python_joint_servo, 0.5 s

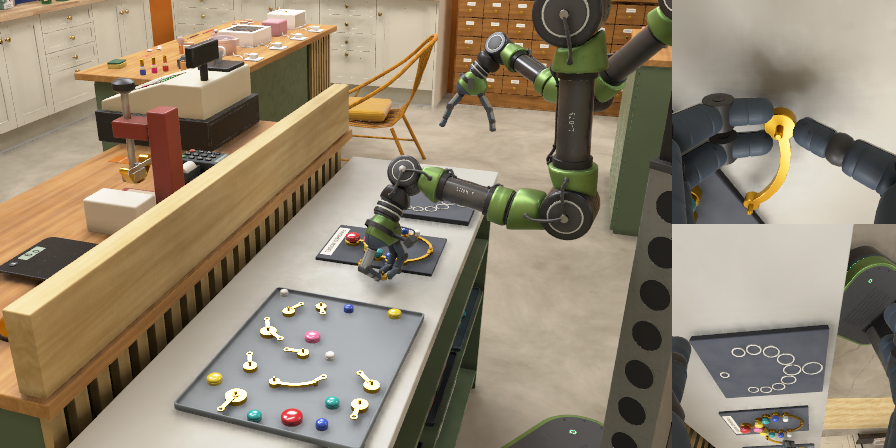R joints 9 38 69 36 -83 146, 700 -230 993, -14 22 -97, -84 -54 0, 126, tips 0 -75 146, 12 74 147, -12 74 147. L joints 24 -12 110 -38 -84 -110, 348 416 838, -1 0 -100, -10 100 0, 11, tips 0 14 129, 12 -15 131, -12 -14 131. Torso joints 683. Base. Camera -711 1380 1608, 72 -57 -41, -62 -79 0
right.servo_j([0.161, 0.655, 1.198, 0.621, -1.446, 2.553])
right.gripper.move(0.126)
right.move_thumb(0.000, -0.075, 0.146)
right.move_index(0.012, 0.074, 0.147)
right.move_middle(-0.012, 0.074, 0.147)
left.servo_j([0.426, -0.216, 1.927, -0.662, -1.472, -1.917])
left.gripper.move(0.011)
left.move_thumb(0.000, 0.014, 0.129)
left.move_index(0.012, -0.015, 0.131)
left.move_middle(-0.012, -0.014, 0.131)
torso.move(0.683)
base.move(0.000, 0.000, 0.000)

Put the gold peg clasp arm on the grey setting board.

left.servo_j([0.396, -0.209, 1.926, -0.655, -1.473, -1.918])
left.gripper.move(0.000)
left.move_thumb(0.000, 0.012, 0.128)
left.move_index(0.012, -0.012, 0.129)
left.move_middle(-0.012, -0.011, 0.129)
base.move(0.000, 0.000, 0.001)
